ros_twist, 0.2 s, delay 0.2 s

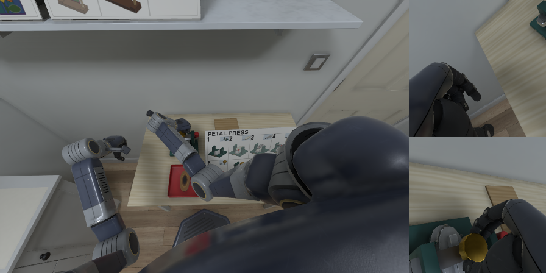R 560 -127 127, 0 1 -100, 39 -92 0, 33, tips 15 23 124, 24 71 125, 6 71 125, -10 42 56, -22 41 52. L 530 159 193, -1 10 -99, -92 40 5, 23, tips 15 -21 124, 15 -73 125, 6 -44 74, -10 -40 66, -21 -39 60. Base. Head -27 57. Camera 96 -31 788, 49 -25 -84, -46 -89 0

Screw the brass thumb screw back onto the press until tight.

right_twist: {linear: {x: 0.000, y: 0.000, z: 0.004}, angular: {x: -0.01, y: 0.00, z: -0.23}}
right_gripper: {position: 0.018}
right_thumb: {thumb_x: 0.000, thumb_y: 0.000, thumb_z: 0.000}
right_index: {index_x: 0.000, index_y: 0.000, index_z: 0.000}
right_middle: {middle_x: 0.000, middle_y: 0.000, middle_z: 0.000}
right_ring: {ring_x: 0.000, ring_y: 0.000, ring_z: 0.000}
right_little: {little_x: 0.000, little_y: 0.000, little_z: 0.000}
left_twist: {linear: {x: 0.000, y: 0.000, z: 0.000}, angular: {x: 0.00, y: 0.00, z: 0.00}}
left_gripper: {position: 0.022}
left_thumb: {thumb_x: 0.000, thumb_y: 0.000, thumb_z: 0.000}
left_index: {index_x: 0.000, index_y: 0.000, index_z: 0.000}
left_middle: {middle_x: 0.000, middle_y: 0.000, middle_z: 0.000}
left_ring: {ring_x: 0.000, ring_y: 0.000, ring_z: 0.000}
left_little: {little_x: 0.000, little_y: 0.000, little_z: 0.000}
cmd_vel: {linear: {x: 0.000, y: 0.000}, angular: {z: 0.00}}
head: {pan: 0.00, tilt: 0.00}
